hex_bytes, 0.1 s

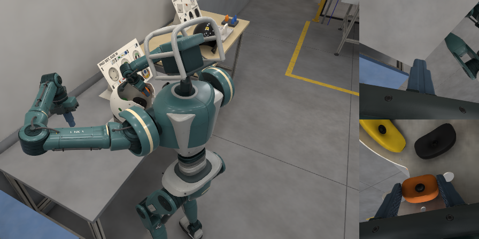R -165 933 1239, 34 88 34, -71 0 71, 61. L -436 831 853, 21 97 -15, 98 -22 -2, 0. Base. Camera 1151, 3 68 74, 100 -4 0

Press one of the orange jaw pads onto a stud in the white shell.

7E77FE80E80080080088F800800800800800800FFF800800800
